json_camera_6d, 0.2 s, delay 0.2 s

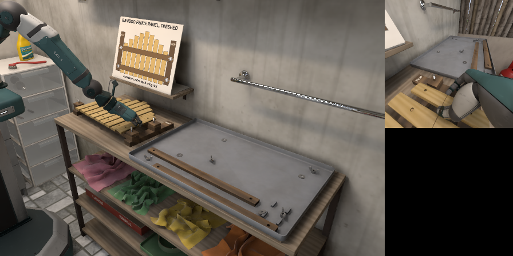R -242 -23 1323, 26 44 86, 77 44 -46, 20, tips 16 22 124, 16 69 125, 7 45 63. Base. Camera 650, 0 -89 -46
{"arm": {"position": [-0.242, -0.023, 1.323], "rotation": [0.579, -0.783, 0.229, 0.774, 0.440, -0.455], "gripper": 0.020, "thumb": [0.016, 0.022, 0.124], "index": [0.016, 0.069, 0.125], "middle": [0.007, 0.045, 0.063]}, "base": [0.000, 0.000, 0.000]}

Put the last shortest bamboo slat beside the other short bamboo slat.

{"arm": {"position": [-0.243, -0.021, 1.325], "rotation": [0.578, -0.783, 0.229, 0.775, 0.440, -0.453], "gripper": 0.004, "thumb": [0.016, 0.031, 0.123], "index": [0.016, 0.062, 0.124], "middle": [0.007, 0.045, 0.063]}, "base": [0.000, 0.000, 0.000]}
